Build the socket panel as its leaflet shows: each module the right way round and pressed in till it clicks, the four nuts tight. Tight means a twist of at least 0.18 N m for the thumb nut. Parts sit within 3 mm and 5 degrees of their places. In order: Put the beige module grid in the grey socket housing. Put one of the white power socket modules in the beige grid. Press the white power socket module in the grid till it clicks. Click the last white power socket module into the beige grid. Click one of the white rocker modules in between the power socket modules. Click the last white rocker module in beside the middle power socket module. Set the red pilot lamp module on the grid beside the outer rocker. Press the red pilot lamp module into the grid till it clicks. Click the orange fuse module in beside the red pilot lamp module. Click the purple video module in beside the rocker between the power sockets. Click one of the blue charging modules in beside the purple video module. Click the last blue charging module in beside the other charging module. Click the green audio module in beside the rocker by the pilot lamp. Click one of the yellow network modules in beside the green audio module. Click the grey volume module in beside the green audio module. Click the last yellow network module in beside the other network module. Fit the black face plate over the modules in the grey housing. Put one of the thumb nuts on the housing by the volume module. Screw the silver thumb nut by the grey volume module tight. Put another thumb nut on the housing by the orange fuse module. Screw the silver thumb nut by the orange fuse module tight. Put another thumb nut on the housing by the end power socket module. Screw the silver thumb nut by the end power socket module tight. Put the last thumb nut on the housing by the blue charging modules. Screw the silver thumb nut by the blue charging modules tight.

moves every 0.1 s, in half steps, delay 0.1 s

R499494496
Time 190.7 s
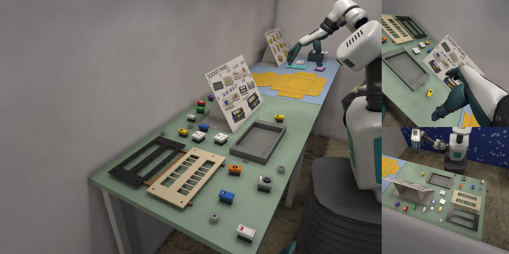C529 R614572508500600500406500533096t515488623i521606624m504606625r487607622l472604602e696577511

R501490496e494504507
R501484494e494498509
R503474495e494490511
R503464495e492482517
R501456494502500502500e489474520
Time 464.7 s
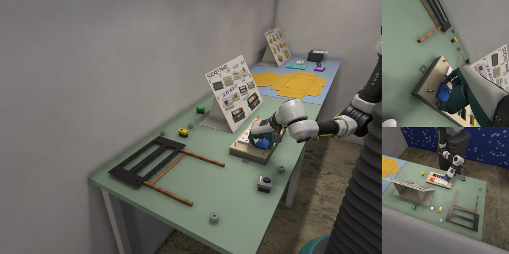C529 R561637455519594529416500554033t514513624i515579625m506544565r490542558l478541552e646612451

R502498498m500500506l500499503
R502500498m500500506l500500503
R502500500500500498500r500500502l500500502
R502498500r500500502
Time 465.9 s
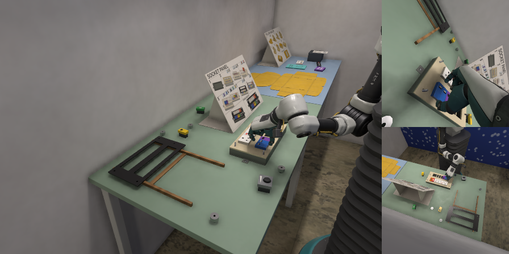C529 R561632455519594529416500554034t515513624i515580625m506544574r490540566l479539560e645612451

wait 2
R498484502495500503500t500503500i500498500
R495470503491500504500t500509499i500491499m500500499r500500498l500500499
R493458505488500508500t500505500i500496500m499500500r500500499l501500500
R492454507486500509500t500499500i500501500m500500501r500500501
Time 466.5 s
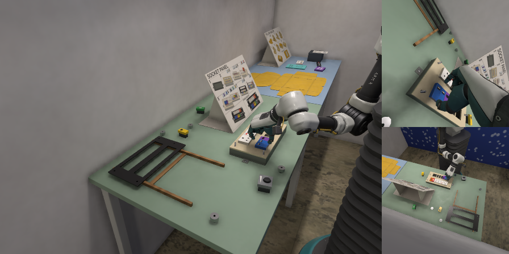C529 R561630455518595527416501554030t515516624i515577625m506544574r490540566l479539559e643611453

R494454507486500509500m500500501r500500501l500500501
R495458505488500508500
R498472502
R498486498498500502500
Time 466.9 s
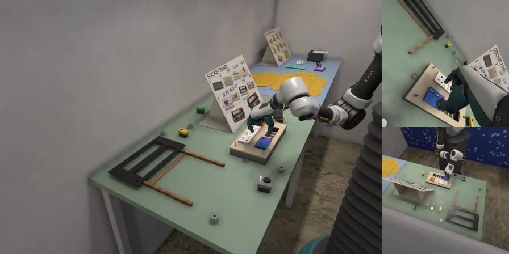C529 R559622456512598518416501554030t515515624i515578625m506544574r490540566l479539560e640609461

hold
hold
hold
B499499501
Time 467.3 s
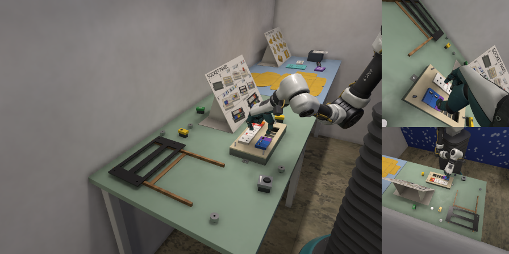C529 R559621456512598517416501554031t515515624i515578625m506544574r490540566l478539560e640609462

B497496505
B493491511
B489486517
B485481523
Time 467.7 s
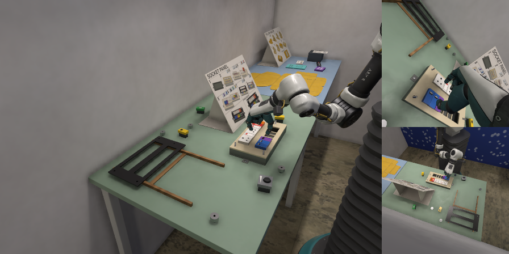C529 R558621456511598517415501552031t515515624i515578625m506544574r490540566l478539560e639609464

R503496503 B482477528
B479473533
B477470537
B474467542
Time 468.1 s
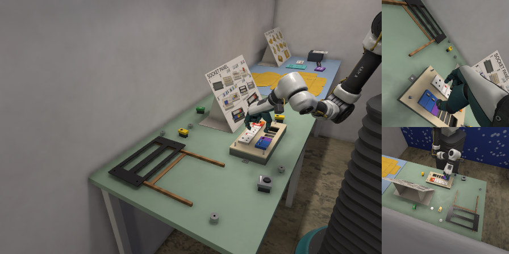C529 R557621459510598518411501545031t515515624i515578625m506544574r490540566l478539560e637609472

B473465544
B472463545
B471462546
B471462547
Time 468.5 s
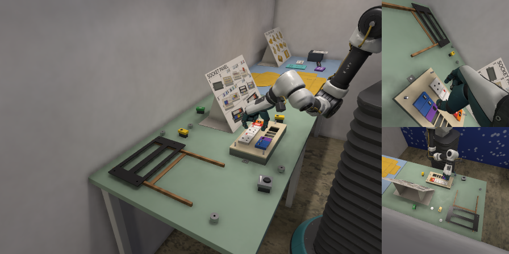C529 R554621461508598519406501533031t515515624i515578625m506544574r490540566l478539560e632609484

B470461548
B472463545
B472464544
B475467541
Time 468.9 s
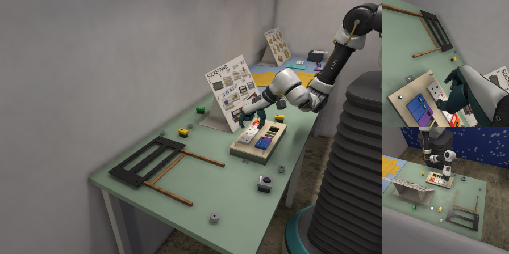C529 R551621464505598520402501520031t515515624i515578625m506544574r490540566l478539560e626609497

B477470538
B479473533
B481477529
B485481524
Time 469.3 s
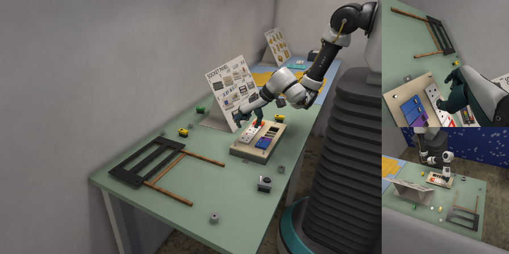C529 R549621465503598520400501510031t515515624i515578625m506544574r490540566l478539560e619609506

B489486518
B492490512
B496495506
hold
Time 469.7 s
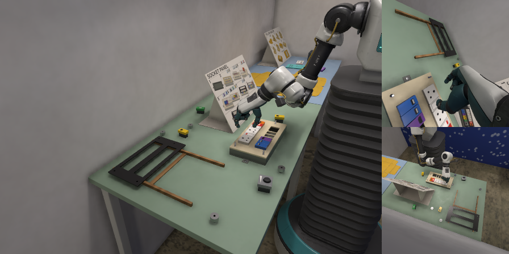C529 R548621466502598520400501505031t515515624i515578625m506544574r490540566l478539560e615609511

hold
hold
hold
hold
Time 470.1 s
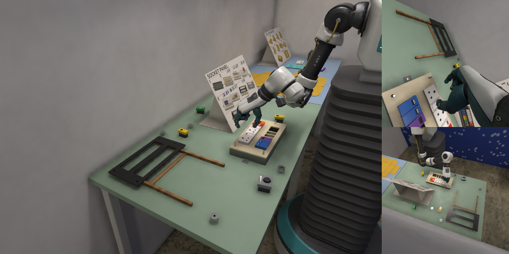C529 R548621465502598521400501505031t515515624i515578625m506544574r490540566l478539560e615609511

R497498503502496498500
R493498505507490497500
R486498507511484496500
R484500509513480495500
